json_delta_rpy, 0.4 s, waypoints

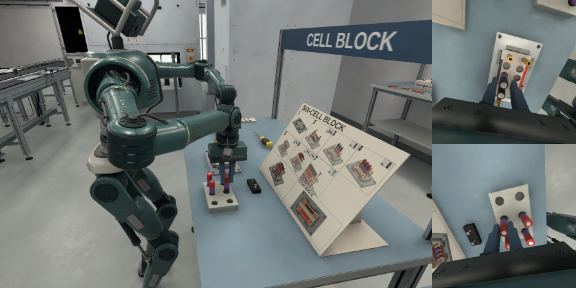R 355 -335 73, 0 0 -100, -100 0 0, 17. L 405 -102 84, 0 0 -100, -100 0 0, 27. Base. Camera 208 -950 484, 16 89 -42, 98 -18 -1

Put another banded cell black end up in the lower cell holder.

{"right": {"position": {"x": 2.3, "y": 15.7, "z": 75.1}, "rotation": {"roll": 15.2, "pitch": -0.1, "yaw": 0.0}, "grip": 0.00}, "left": {"position": {"x": -3.7, "y": -5.5, "z": 51.8}, "rotation": {"roll": -15.2, "pitch": 0.0, "yaw": -0.1}, "grip": 0.31}, "base": {"forward": -0.1, "left": 0.1, "turn_left": 0.0}}
